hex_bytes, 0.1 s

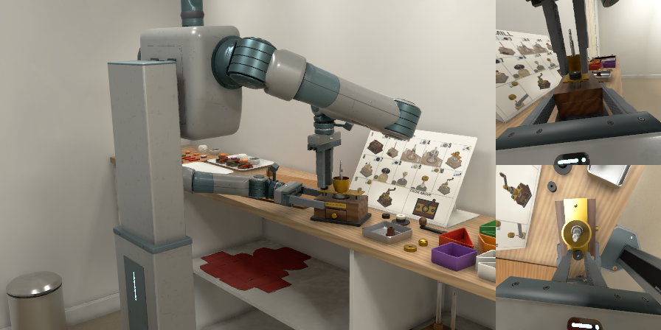R 236 488 1865, 0 100 0, -65 0 -76, 30. L 244 549 1861, 87 9 -48, -48 0 -88, 100. Base. Camera 607, -1 22 98, 100 3 0

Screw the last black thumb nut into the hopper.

7F47FB7B98027FF71CBB18008008008008008004C2800800800
